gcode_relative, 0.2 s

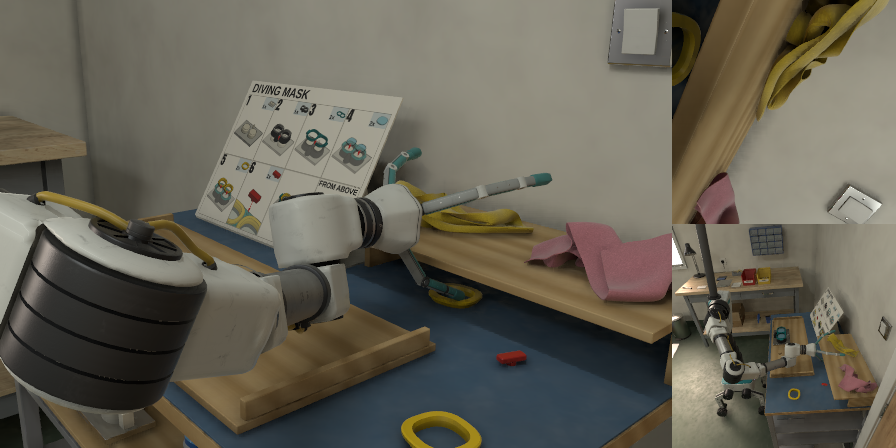R 810 -337 137, 100 1 -9, 9 0 100, 175, tips 0 -122 185, 108 62 182, -107 62 182. Base. Camera 89 -921 380, 60 75 -28, 78 -63 1

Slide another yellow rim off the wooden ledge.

G91 G1 X-0.3 Y-11.4 Z0.1
M100 (thumb) 0.0 -2.0 -0.5
